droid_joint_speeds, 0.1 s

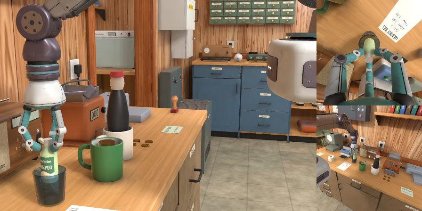R joints -8 78 48 55 -87, 552 75 979, -1 0 -100, -10 100 0, 25, tips 0 -20 123, 16 9 122, -17 10 122. Torso joints 830. Camera 179 689 1194, 24 -95 -20, -97 -24 0

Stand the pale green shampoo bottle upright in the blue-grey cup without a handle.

[-0.01, 0.27, -0.21, -0.06, 0.01, 0.92, 0.000, 0.000, 0.000, 0.013, 0.000, 0.008, 0.000, 0.000, 0.000, 0.001]
